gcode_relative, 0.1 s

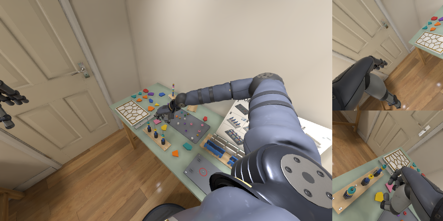R 530 -262 128, 0 0 -100, 82 57 0, 13, tips 17 27 106, 17 66 108, 6 44 73, -10 40 65, -21 39 58. L 549 216 439, 0 0 -100, -100 0 0, 96, tips 15 12 123, 21 -106 124, 4 -106 125, -13 -107 122, -28 -104 102. Base. Head -31 44. Camera 121 -42 664, 62 -37 -69, -51 -86 0

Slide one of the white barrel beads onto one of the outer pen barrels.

T1 G91 G1 X1.4 Y-20.8 Z-12.0 A0.0 B0.0 C0.0 S12.6
